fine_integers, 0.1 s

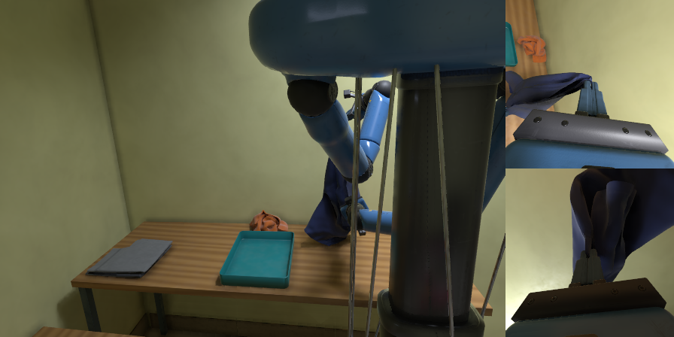R 592 71 251, 100 1 -8, -5 88 -47, 4. L 671 87 591, 73 50 -47, 66 -36 66, 1. Base. Camera -696 204 746, 95 20 -25, 19 -98 -7
59173,7142,25065,-4084,16173,-3636,403,67094,8703,59066,19531,17016,15467,117,0,0,0

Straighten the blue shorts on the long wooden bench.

59222,6862,25129,-4176,16150,-3738,643,67112,8847,59126,19433,17016,15448,32,6,11,1
